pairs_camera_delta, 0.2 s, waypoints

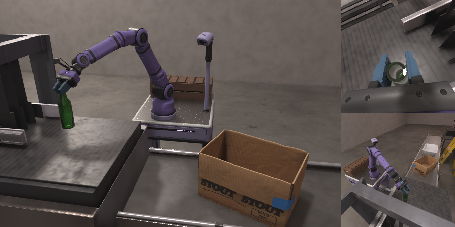R -528 -112 1357, -39 80 -46, -88 -18 43, 28. Camera 654, -1 -91 -41

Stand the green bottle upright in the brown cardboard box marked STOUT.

position x=+1 y=-25 z=-10 rotation rx=+0.0 ry=-0.4 rz=-0.4 grip=-27
